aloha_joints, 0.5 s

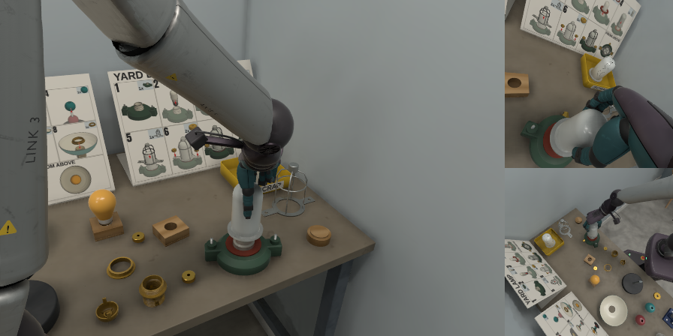R joints 4 20 -8 110 54 32 -84, 533 -3 141, 0 0 -100, 87 50 0, 51, tips 15 9 125, 25 76 125, 6 76 125, -10 43 56, -22 42 51. Torso joints 586. Camera 6 -278 558, 77 39 -50, 48 -87 6
[0.078, 0.345, -0.133, 1.919, 0.949, 0.566, -1.460, 0.53, 0.015, 0.009, 0.125, 0.025, 0.076, 0.125, 0.006, 0.076, 0.125, -0.010, 0.043, 0.056, -0.022, 0.042, 0.051, 0.586]

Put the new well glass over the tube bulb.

[0.111, 0.386, -0.096, 1.940, 1.025, 0.524, -1.553, 0.38, 0.016, 0.025, 0.123, 0.023, 0.068, 0.124, 0.006, 0.068, 0.124, -0.010, 0.043, 0.056, -0.021, 0.041, 0.051, 0.586]
